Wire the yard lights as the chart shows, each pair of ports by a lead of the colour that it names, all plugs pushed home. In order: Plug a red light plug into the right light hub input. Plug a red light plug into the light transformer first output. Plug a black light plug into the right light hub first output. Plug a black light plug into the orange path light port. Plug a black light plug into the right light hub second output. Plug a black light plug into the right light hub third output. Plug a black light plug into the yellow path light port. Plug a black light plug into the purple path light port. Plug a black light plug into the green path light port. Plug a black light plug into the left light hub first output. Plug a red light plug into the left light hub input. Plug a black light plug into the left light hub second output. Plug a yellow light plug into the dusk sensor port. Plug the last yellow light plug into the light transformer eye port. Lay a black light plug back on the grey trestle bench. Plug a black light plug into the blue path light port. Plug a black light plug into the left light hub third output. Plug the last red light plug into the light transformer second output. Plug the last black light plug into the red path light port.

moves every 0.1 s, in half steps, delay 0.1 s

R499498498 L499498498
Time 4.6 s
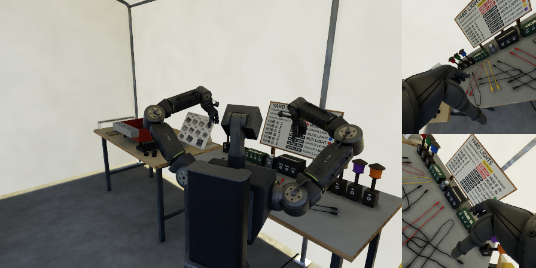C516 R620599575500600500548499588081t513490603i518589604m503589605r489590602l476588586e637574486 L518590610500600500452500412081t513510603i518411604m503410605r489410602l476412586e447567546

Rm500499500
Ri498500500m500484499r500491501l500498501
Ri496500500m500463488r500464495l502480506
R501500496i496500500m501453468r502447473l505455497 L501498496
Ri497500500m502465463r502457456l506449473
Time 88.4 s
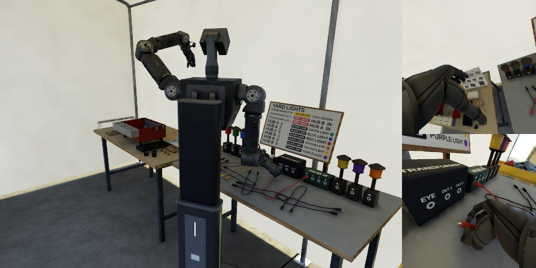C516 R620680640527587541581503441003t514527590i517547592m505537553r492535547l482535543e563622567 L484516714500600500462500408081t513510603i518411604m503410605r489410602l476412586e421493644

R515488495510524518500
R517490495510524518500
R517492495512524517500
R517494495514524517500e516500510
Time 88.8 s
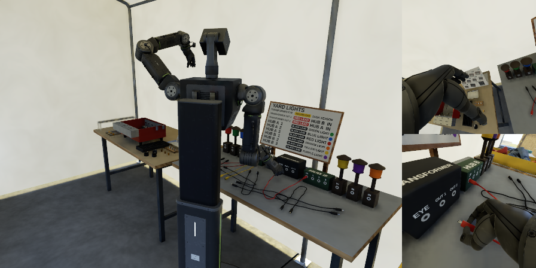C516 R622678640523587543572514432002t515527590i515547592m505537553r491536547l482535543e563622569 L484516714500600500462500408081t513510603i518411604m503410605r489410602l476412586e421493644

R520494496514524517500e522500510
R525496498514524517500e528500510
R528496504514522517500e526500517
R531496513510516512500
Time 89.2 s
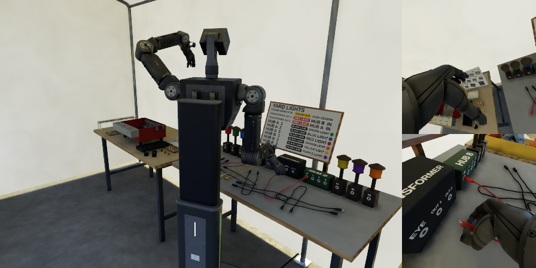C516 R626677640521585548557529423002t515527590i515547592m505537553r491536547l482535543e567622572 L484516714500600500462500408081t513510603i518411604m503410605r489410602l476412586e421494644

R535496518507512508500
R531498519
R524500517
R514500510
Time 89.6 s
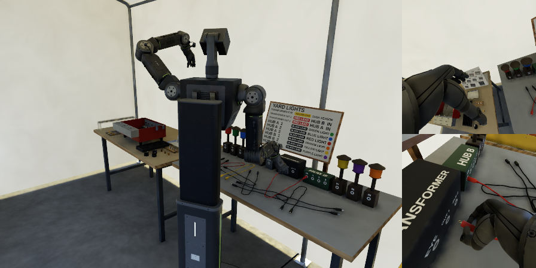C516 R631677643520585549552533421002t515527590i515547592m505537553r491536547l482535543e570622576 L484516714500600500462500408081t513510603i518411604m503410605r489410602l476412586e421494644

hold
hold
hold
hold
hold
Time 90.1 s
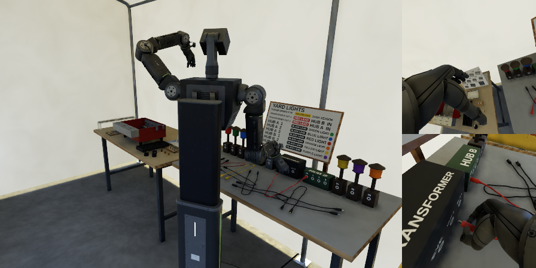C516 R632677644520585549552533421002t515527590i516547592m505537553r491536547l482535543e571622578 L484516714500600500462500408081t513510603i518411604m503410605r489410602l476412586e421494644

hold
R502498499501494502500
R503496503499488503500
R505496503497482503500
R505496503495482504500
R504498501497488503500
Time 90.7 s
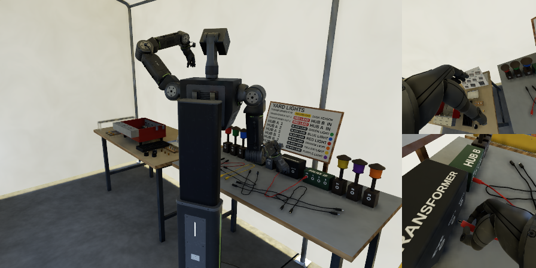C516 R633677645516586549557533425002t515527590i516547592m505537553r491536547l482535543e573622577 L484516714500600500462500408081t513510603i518411604m503410605r489410602l476412586e421494644

hold
Rt501511495i502490494
hold
hold
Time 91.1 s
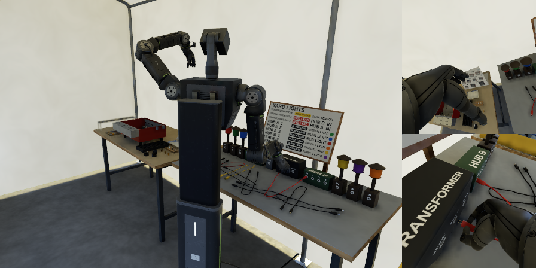C516 R633677645513586549560532427002t515527590i516547592m505537553r491536547l482535543e573622577 L484516714500600500462500408081t513510603i518411604m503410605r489410602l476412586e421494644

hold
hold
hold
R502500499
R504498501
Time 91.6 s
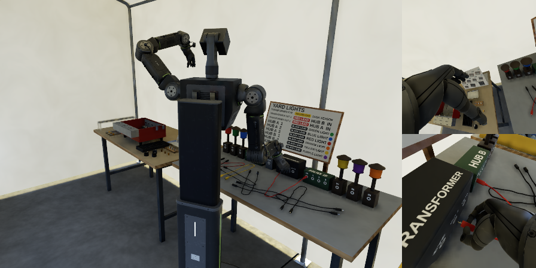C516 R633677645513586549560532427002t515527590i516547592m505537553r491536547l482535543e573622577 L484516714500600500462500408081t513510603i518411604m503410605r489410602l476412586e421494644

R507498502
R507498502
R507500502
hold
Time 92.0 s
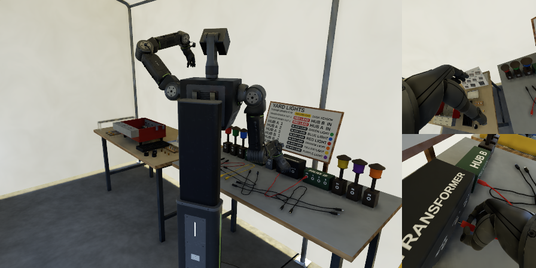C516 R634677646513586549560532427002t515527590i516547592m505537553r491536547l482535543e574622578 L484516714500600500462500408081t513510603i518411604m503410605r489410602l476412586e421494644

R504500501
R504498501
R505498503
R506498505
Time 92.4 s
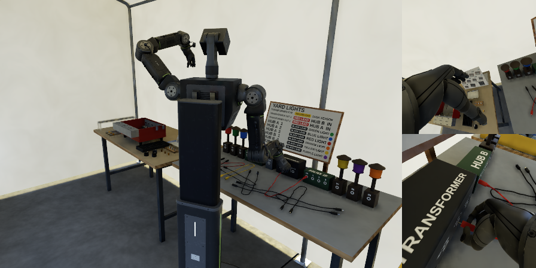C516 R635677646513586549560532427002t515527590i516547592m505537553r491536547l482535543e575621578 L484516714500600500462500408081t513510603i518411604m503410605r489410602l476412586e421494644

R506498505
R506498505
R508498504
R499500498
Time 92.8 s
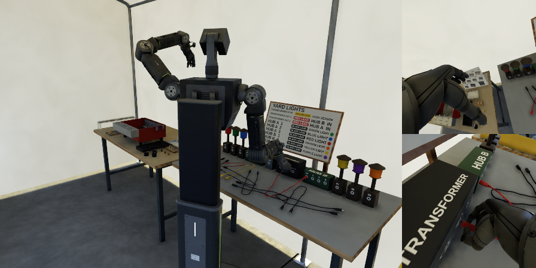C516 R635677647513586549560532427002t514527590i516547592m505537553r491536547l482535543e575621579 L484516714500600500462500408081t513510603i518411604m503410605r489410602l476412586e422494644

hold
hold
hold
hold
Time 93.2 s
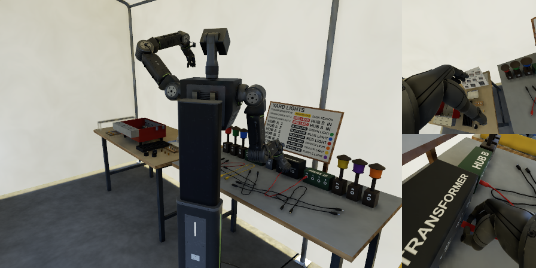C516 R635677647513586549560532427002t515527590i516547592m505537553r491536547l482535543e575621579 L484516714500600500462500408081t513510603i518411604m503410605r489410602l476412586e421494644

hold
R500498500
R501498502
hold
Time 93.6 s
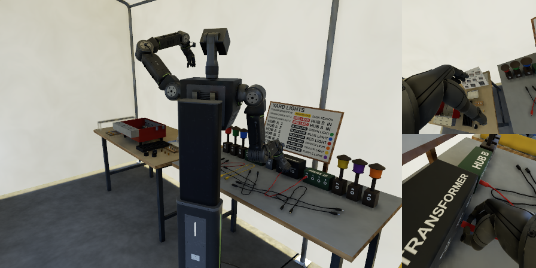C516 R635677647513586549560532427002t515527590i516547592m505537553r491536547l482535543e575621579 L484516714500600500462500408081t513510603i518411604m503410605r489410602l476412586e421494644

R503498503
R504498505
R506498506
R507498508
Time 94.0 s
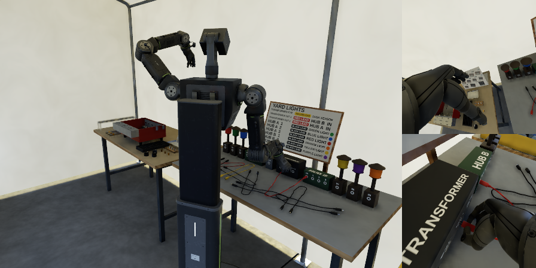C516 R635677647513586549560532427002t514528590i516547592m505537553r491536547l482535543e575621579 L484516714500600500462500408081t513510603i518411604m503410605r489410602l476412586e422494644

R509498508
R509498510
R511498507
R509498508
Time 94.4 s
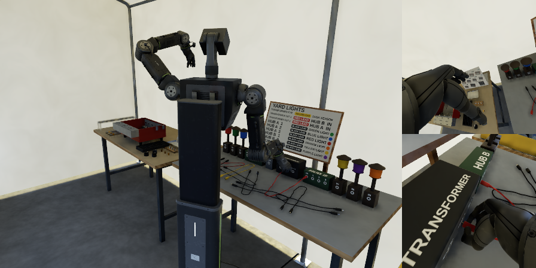C516 R636677647513587548560532426002t513528590i516547592m505537553r491536547l482535543e576621580 L484516714500600500462500408081t513510603i518411604m503410605r489410602l476412586e422493644

R509496508
R509498508
R509498508
R509498508
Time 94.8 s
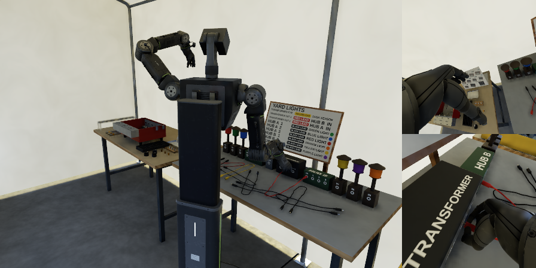C516 R636677648513586549560533427002t513528590i516548592m505537553r491536547l482535543e576621581 L484516714500600500462500408081t513510603i518411604m503410605r489410602l476412586e422493644

R509498508
R509498508
R508498506
hold
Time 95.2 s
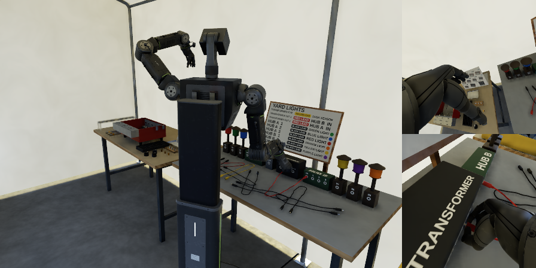C516 R637677649513586549560532427002t513528590i516548592m505537553r491536547l482535543e577621582 L484516714500600500462500408081t513510603i518411604m503410605r489410602l476412586e422493644

hold
R503498501
R499498498t503507497i501491495
Rt501503499i500497498
Rt500499500i500501500
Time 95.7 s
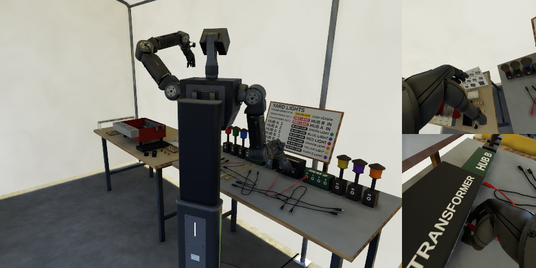C516 R637677649513586549560533427002t513528590i515548592m505537553r491536547l482535543e577621581 L484516714500600500462500408081t513510603i518411604m503410605r489410602l476412586e422493644

R499500498
R499500498t500498500i501502500
Rt500497500i500502500
Rt499493501i499507499m500500501r500499501l500500501
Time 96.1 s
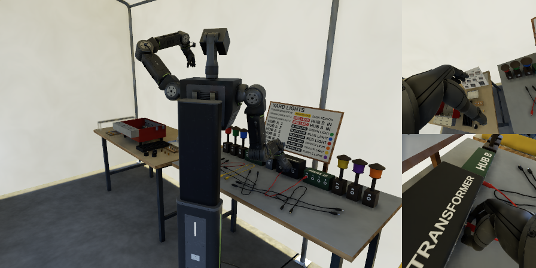C516 R637677649513586549560533427005t513526590i516550592m505537553r491536547l482535543e576621581 L484516714500600500462500408081t513510603i518411604m503410605r489410602l476412586e421494644

Rt500494500i498508499m500499505r500498503l500499503
Rt501498500i499506499m500500505r500499505
Ri499502500m500500505l501498503
R499500496m500500505r500500502l501499503
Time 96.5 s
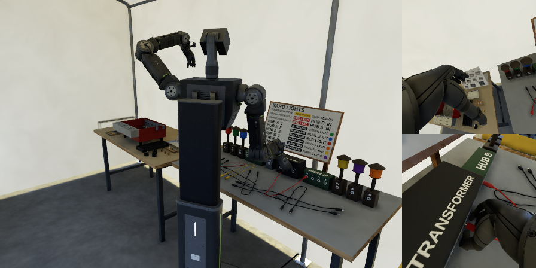C516 R637677649513586549560532427014t514521590i514558591m505537557r491534551l482534546e576621581 L484516714500600500462500408081t513510603i518411604m503410605r489410602l476412586e421494644

R491500492r500500502l501499502
R483500486m500500503
R475502481r500500502l500500502
R472502479
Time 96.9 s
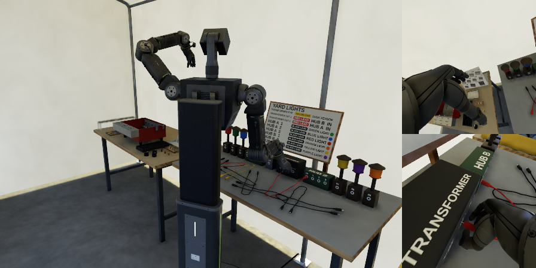C516 R635677647513586549560532427013t514522590i514558592m505537562r491534553l483533548e575621580 L484516714500600500462500408081t513510603i518411604m503410605r489410602l476412586e421494644

R477502480r500500502
R483502485
R490500488
hold
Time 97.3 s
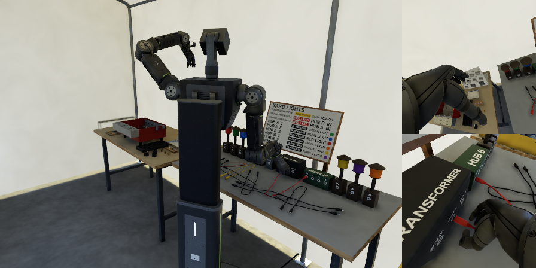C516 R631677644513586549560532427013t514522590i514558592m505537562r491534555l482533550e572622577 L484516714500600500462500408081t513510603i518411604m503410605r489410602l476412586e421494644

hold
R501500497
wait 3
Rt501505500i501495500
R501500497
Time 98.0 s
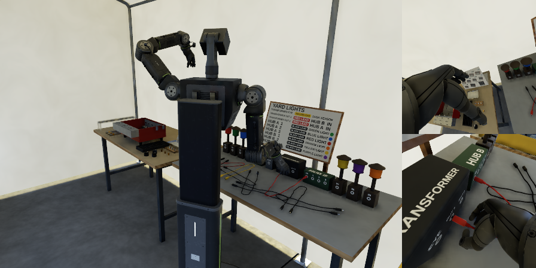C516 R631677644513586549560532427013t514522590i514557592m505537562r491534555l482533550e571622576 L484516714500600500462500408081t513510603i518411604m503410605r489410602l476412586e421494644

Ri501495500
Rt500502500i500495500
Ri500495500
Rt500501500i501495500
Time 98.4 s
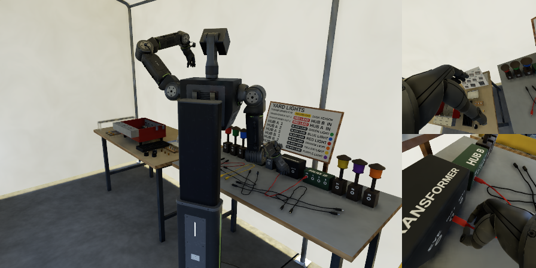C516 R631677644513586549560532427004t515527590i515551592m505537562r491534555l482533550e571622576 L484516714500600500462500408081t513510603i518411604m503410605r489410602l476412586e421494644

Rt500502500i501495500
Rt500503500i501495499
Rt500504500i500495499
Rt500501500i499500500
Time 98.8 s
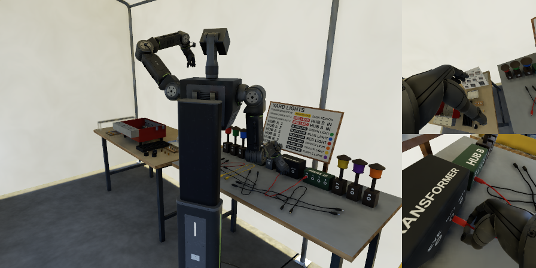C516 R631677644513586549560532427000t515529591i516545592m505537562r491534555l482533550e571622576 L484516714500600500462500408081t513510603i518411604m503410605r489410602l476412586e421494644

Rt500502498i500497498
Rt501506497i502494496m500500497r500500497l500500498
Rt500504498i501495497
Rl501500498
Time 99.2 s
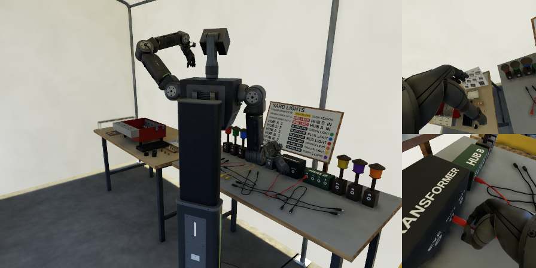C516 R631677644513586549560532427000t515530590i517545592m505537560r491534553l482533548e571622576 L484516714500600500462500408081t513510603i518411604m503410605r489410602l476412586e421494644

Rt500504498i500494497m500500497r500500498l501500498
Ri500495498r500500498
Rm500500497r500500498l500500498
Rm500500497r500500498l500500498
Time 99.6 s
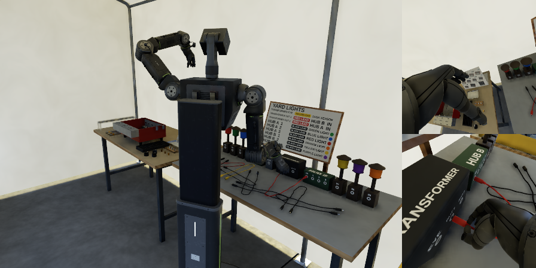C516 R631677644513586549560532427000t515530590i516544592m505537557r491534551l483533547e571622576 L484516714500600500462500408081t513510603i518411604m503410605r489410602l476412586e421494644

Rr500500498
R502500499
R504500501
R505500503
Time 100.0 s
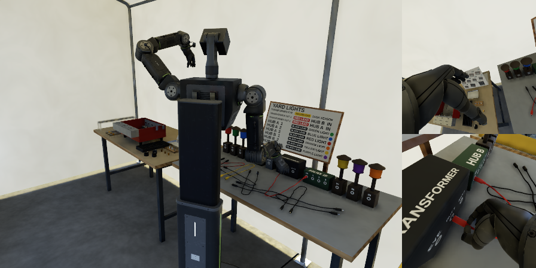C516 R631677644513586549560532427000t514530590i516544592m505537555r491534549l482533545e572622576 L484516714500600500462500408081t513510603i518411604m503410605r489410602l476412586e421494644

R508498504i501495497r500501499l500501499
Rt501506498i501494497m500501499
R511496507i501493496m500501498r500501499
R511496509t501507497r500501499l500501499
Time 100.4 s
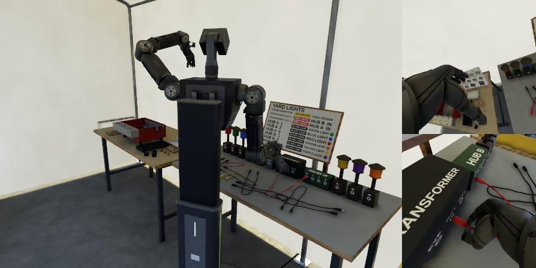C516 R631677644513587548560532427000t514530590i516545592m505538554r492535549l482534544e572622577 L484516714500600500462500408081t513510603i518411604m503410605r489410602l476412586e422493644

R514496510t501508496i502491495
R513498508t501509495i502490494r500501499
R513500508r500501499
R513500508
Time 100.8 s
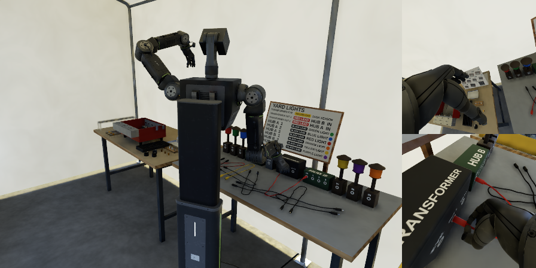C516 R632677645513587548559532426000t514530590i516545592m505538553r492536548l482535543e572622577 L484516714500600500462500408081t513510603i518411604m503410605r489410602l476412586e422493644

R516500510
R517500514
R519500515
R503500501
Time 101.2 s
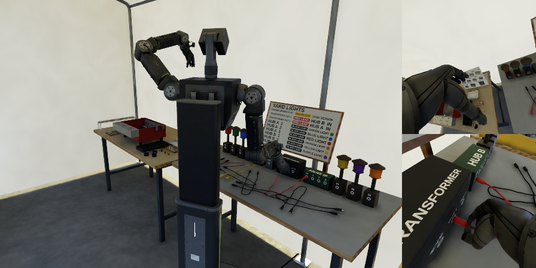C516 R632677645513587548559532426000t514530590i516545592m505538553r492536547l482535543e573622578 L483516713500600500462501408081t513510603i518411604m503410605r489410602l476412586e422493644

hold
R503502503
hold
hold
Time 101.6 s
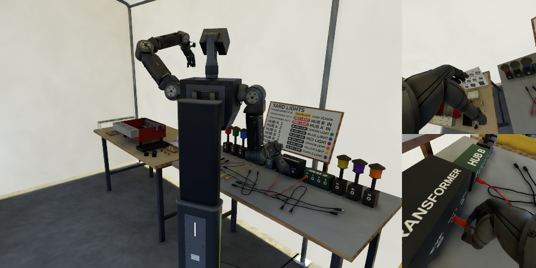C516 R632678644513586549560532427000t514530590i516544592m505538553r492536547l482535543e572622577 L484516714500600500462500408081t513510603i518411604m503410605r489410602l476412586e422493644

hold
R500498500
R496498495
R494498494
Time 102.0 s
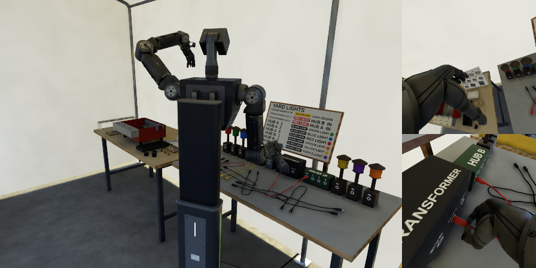C516 R632677644513586549560532427000t514530590i516544592m505538553r492536547l482535543e572622577 L484516714500600500462500408081t513510603i518411604m503410605r489410602l476412586e422493644

R491498492
R491496490
hold
hold
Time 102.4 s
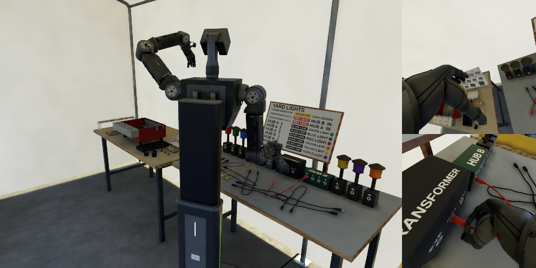C516 R631677644513586549560533427000t515530590i516544592m505538553r492536547l482535543e571622576 L485516714500600500462500408081t513510603i518411604m503410605r489410602l476412586e421494644

hold
hold
R499498498
hold
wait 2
